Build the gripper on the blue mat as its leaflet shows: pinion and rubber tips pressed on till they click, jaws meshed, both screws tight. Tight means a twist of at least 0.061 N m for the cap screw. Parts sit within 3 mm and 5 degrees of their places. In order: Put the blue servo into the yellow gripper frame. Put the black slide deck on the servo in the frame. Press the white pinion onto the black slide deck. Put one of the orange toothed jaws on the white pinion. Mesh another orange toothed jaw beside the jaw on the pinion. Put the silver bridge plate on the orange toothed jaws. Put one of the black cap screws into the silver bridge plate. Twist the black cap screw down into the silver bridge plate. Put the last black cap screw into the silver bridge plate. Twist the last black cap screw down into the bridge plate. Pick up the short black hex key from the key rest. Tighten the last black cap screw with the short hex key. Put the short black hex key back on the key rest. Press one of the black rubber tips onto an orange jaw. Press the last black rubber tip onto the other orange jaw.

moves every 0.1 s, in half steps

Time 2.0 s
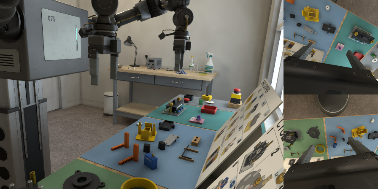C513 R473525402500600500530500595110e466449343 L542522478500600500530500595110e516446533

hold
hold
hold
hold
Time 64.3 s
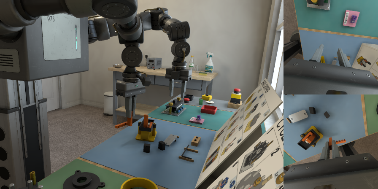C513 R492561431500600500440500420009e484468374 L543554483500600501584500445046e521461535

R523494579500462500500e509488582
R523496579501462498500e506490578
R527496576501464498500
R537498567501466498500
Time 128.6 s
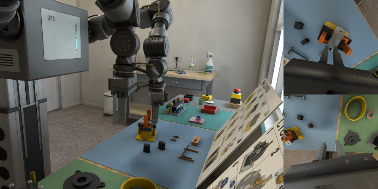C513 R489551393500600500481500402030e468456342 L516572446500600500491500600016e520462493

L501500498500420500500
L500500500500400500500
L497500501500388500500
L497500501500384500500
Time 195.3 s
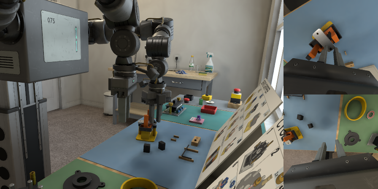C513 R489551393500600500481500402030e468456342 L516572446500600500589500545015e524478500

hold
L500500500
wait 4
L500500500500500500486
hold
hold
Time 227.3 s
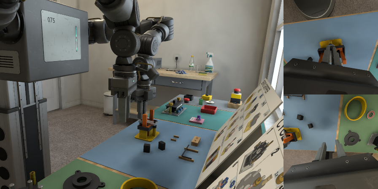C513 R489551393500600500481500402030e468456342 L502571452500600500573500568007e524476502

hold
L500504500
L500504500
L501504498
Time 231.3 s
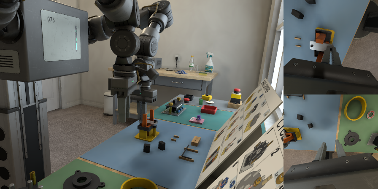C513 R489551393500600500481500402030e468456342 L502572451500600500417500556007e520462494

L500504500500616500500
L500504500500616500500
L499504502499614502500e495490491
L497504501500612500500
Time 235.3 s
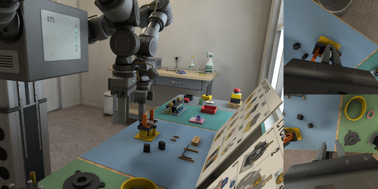C513 R489551393500600500481500402030e468456342 L502572451501600499519500598008e520461493

hold
hold
hold
hold
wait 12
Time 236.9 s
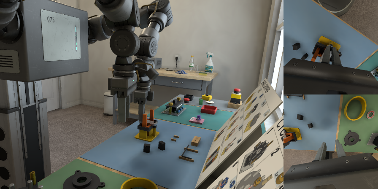C513 R489551393500600500481500402030e468456342 L502572451501600500519500598007e520461493

hold
hold
hold
hold
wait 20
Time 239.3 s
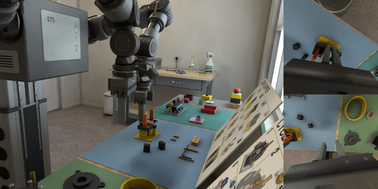C513 R489551393500600500481500402030e468456342 L502573451501600500519500598007e520461493

hold
hold
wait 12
L499508502
L499504502
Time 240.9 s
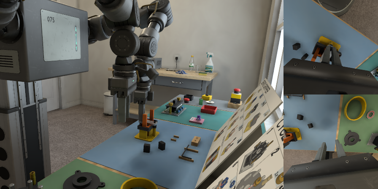C513 R489551393500600500481500402030e468456342 L502573451501600500519500598007e520461493

L499502502
L499500502502500501515
L499498502502500501509
hold
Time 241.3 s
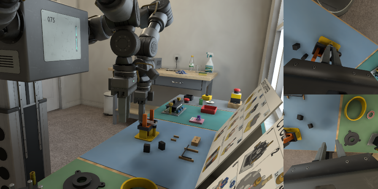C513 R489551393500600500481500402030e468456342 L502572452500600500519500598009e520461493

hold
hold
hold
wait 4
L500500500500480500500
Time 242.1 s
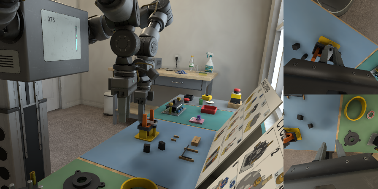C513 R489551393500600500481500402030e468456342 L502572452500600500519500598016e520461493

L500500500500456500500
L500500500500424500500e502506505
L500500500500402500500
L501500498500390500500
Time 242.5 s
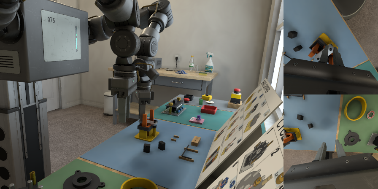C513 R489551393500600500481500402030e468456342 L502572452500600500476500597016e520462494

L501502498498388499500
L500502500500388500500e504510506
L498502499500386500500
L500500500500386500500
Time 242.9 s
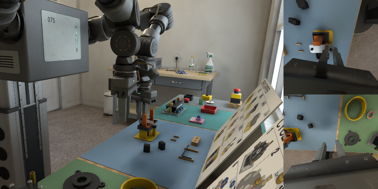C513 R489551393500600500481500402030e468456342 L502572451500600500416500554016e521464496

L500500500500386500500
L499498502500386500500
L499500502500388500500e502508505
L499500502501386498500
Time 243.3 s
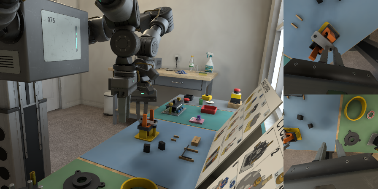C513 R489551393500600500481500402030e468456342 L502572452499600500402499482016e522468498

L500500500501386498500
L498500499500388500500
L500500500500386500500
L500500500500388500500
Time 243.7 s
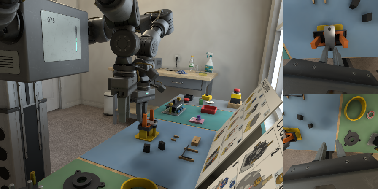C513 R489551393500600500481500402030e468456342 L502572451500600500441500420016e523470499

L500500500500388500500e501510503
L501500498500388500500
L500500500500386500500
L500500500500386500500
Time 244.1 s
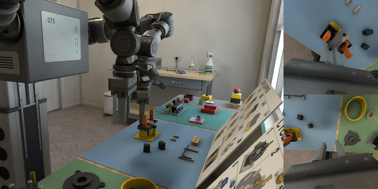C513 R489551393500600500481500402030e468456342 L503572451500600500512500401016e523473500

L500500500500388500500
L502500501500386500500e500508500
L500500500500386500500
L500500500500386500500
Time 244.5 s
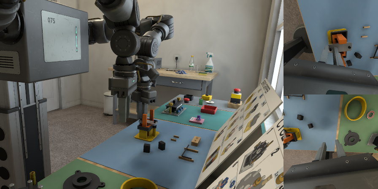C513 R489551393500600500481500402030e468456342 L503572452500600500576500436016e524475501

L498500499500386500500
L500500500500386500500
L500500500500386500500e500510500
L500500500500388500500
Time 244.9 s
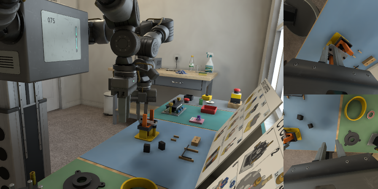C513 R489551393500600500481500402030e468456342 L503572452500600500600500505016e524478502

L500498500500390500500
L499498502500408500500e500490500
L499500502500430500500e498482495
L500500500500462500500
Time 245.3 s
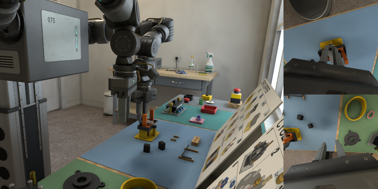C513 R489551393500600500481500402030e468456342 L503572452500600500578500563016e524477502

L498500499499484502500
hold
L500500500500500500500
hold
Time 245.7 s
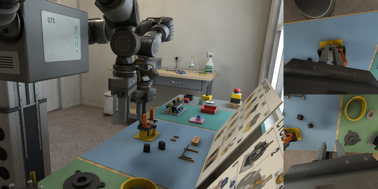C513 R489551393500600500481500402030e468456342 L503572452500600500573500568016e524477502

hold
hold
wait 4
L499498502
L499498502500500500484
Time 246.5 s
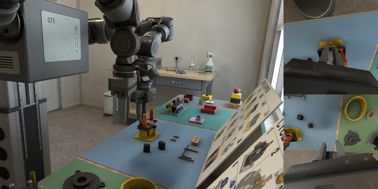C513 R489551393500600500481500402030e468456342 L503572452500600500573500568016e524477502

hold
hold
hold
hold
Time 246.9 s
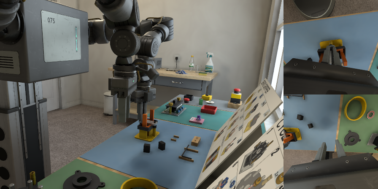C513 R489551393500600500481500402030e468456342 L502572452500600500573500568007e524477502

hold
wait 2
L500502500500504500500
L500502500500510500500
L500502500500528500500
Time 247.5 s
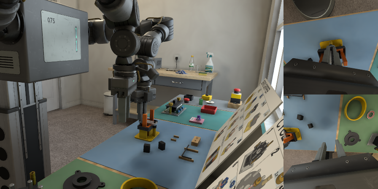C513 R489551393500600500481500402030e468456342 L502572452500600500575500566007e524477502

L500504500500548500500
L500504500500576500500e499488493
L501504498500596500500
L501504498500610500500
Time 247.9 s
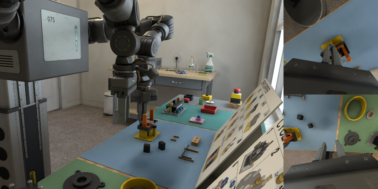C513 R489551393500600500481500402030e468456342 L503572452500600500598500519007e524474501

L501502498500612500500
L501502498500614500500e498486495
L500502500500614500500
L500502500500614500500
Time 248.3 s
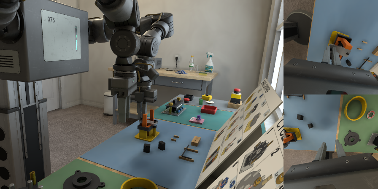C513 R489551393500600500481500402030e468456342 L503572452500600500589500455007e523472500

L498502499500614500500e497486492
L498502499500612500500
L498502499500612500500
L499502497500614500500e497486492
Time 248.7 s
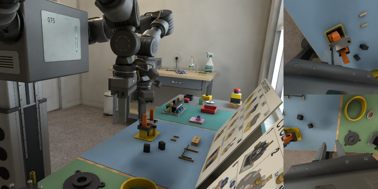C513 R489551393500600500481500402030e468456342 L503572452500600500535500406007e523470499

L499502497500614500500
L499502497499614502500
L499502497499614502500e497486492
L499502497499614502500
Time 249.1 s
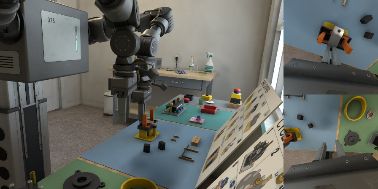C513 R489551393500600500481500402030e468456342 L503572452500600501462500408007e522467497

L501502498498614499500
L500502500498612499500
L500502500500612500500e495486491
L500504500500612500500
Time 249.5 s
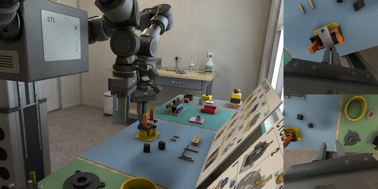C513 R489551393500600500481500402030e468456342 L503572452500600500409500459007e521465496

L498504499500612500500
L498504499500614500500e496488490
L498504499500612500500e502504501
L500504500500612500500
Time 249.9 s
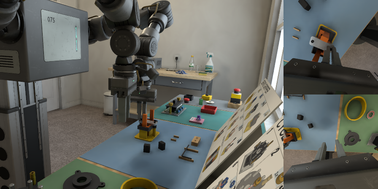C513 R489551393500600500481500402030e468456342 L502572452501600500405500532007e520463494

L500504500499612502500
L500504500499614502500
L500504500500614500500
L500504500500614500500e502510501
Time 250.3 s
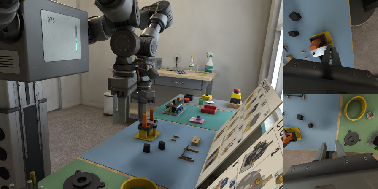C513 R489551393500600500481500402030e468456342 L502572452500600500452500588007e520462495

L500504500500610500500
L500504500500590500500
L500502500500568500500
L500502500500540500500
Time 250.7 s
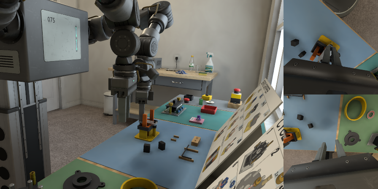C513 R489551393500600500481500402030e468456342 L502572452500600500516500599007e521462495

hold
hold
hold
hold
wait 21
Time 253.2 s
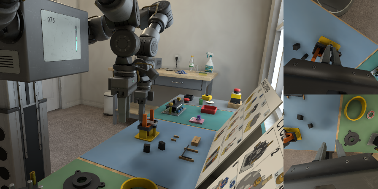C513 R489551393500600500481500402030e468456342 L502572452500600500520500598007e521462495

hold
hold
hold
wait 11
L500500500500498500514
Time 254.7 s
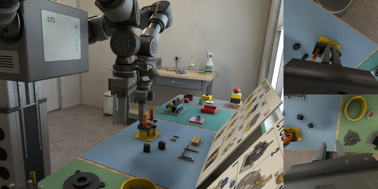C513 R489551393500600500481500402030e468456342 L502572452500600500520500598007e521462495

L500500500500498500509
hold
hold
hold
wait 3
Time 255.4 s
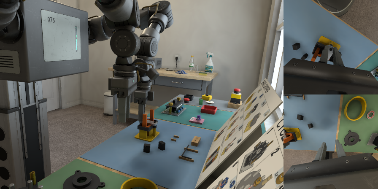C513 R489551393500600500481500402030e468456342 L502572452500600500519500598016e521462495

L500498500500480500500
L498498499500456500500
L498500499500424500500
L500500500500402500500
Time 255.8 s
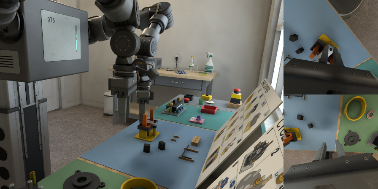C513 R489551393500600500481500402030e468456342 L502572451500600500485500599016e521463495

L500500500500390500500
L500500500500388500500
L500502500500388500500e503512503
L500500500500386500500
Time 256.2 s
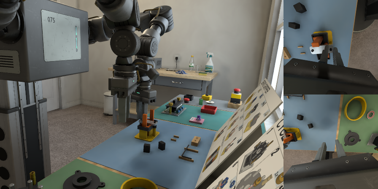C513 R489551393500600500481500402030e468456342 L502572451500600500422500562016e522467497

L500500500500386500500
L500500500500386500500
L501500503500386500500e502512505
L501500503500386500500
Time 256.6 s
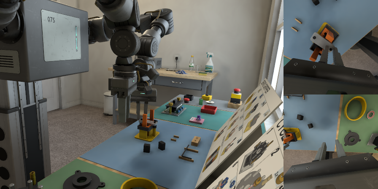C513 R489551393500600500481500402030e468456342 L503572452500600500400500491016e523469498

L500500500500388500500
L498500499500388500500
L500500500500388500500
L500500500500386500500e502512505
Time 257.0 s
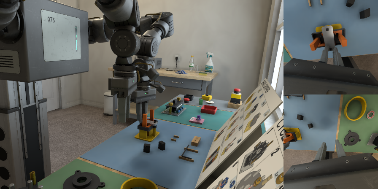C513 R489551393500600500481500402030e468456342 L503572452500600500433500426016e523472500

L500500500500386500500
L498500499500386500500
L498500499500388500500e501510503
L500502500500388500500
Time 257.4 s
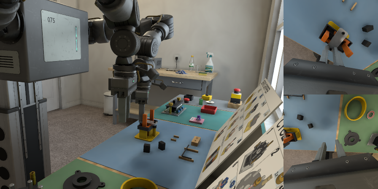C513 R489551393500600500481500402030e468456342 L503572451500600500511500401016e524475501

L500500500500386500500
L499500502500386500500
L499500502500388500500e501510503
L500500500500386500500
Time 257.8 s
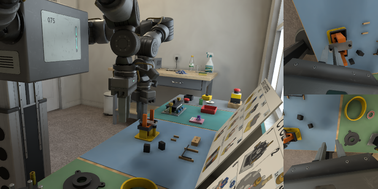C513 R489551393500600500481500402030e468456342 L503572452500600500570499428016e524477502

L500500500502386501500
L500500500500386500500e498498495
L500500500500388500500e498486495
L500498500500386500500
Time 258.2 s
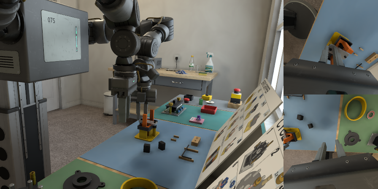C513 R489551393500600500481500402030e468456342 L503572452500600500600500496016e524477501

L498498499499386502500e502504505
L500498500500390500500
L500500500500408500500
L497502501500430500500
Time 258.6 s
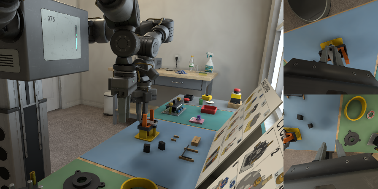C513 R489551393500600500481500402030e468456342 L502572452500600500581500559016e524478502

L499500502500460500500
hold
L500500500
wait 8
L500498500500500500484
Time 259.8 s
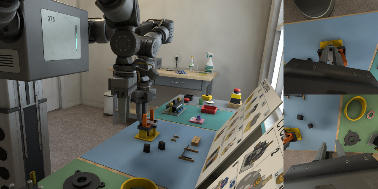C513 R489551393500600500481500402030e468456342 L502572452500600500573500568016e524479502

hold
hold
hold
hold
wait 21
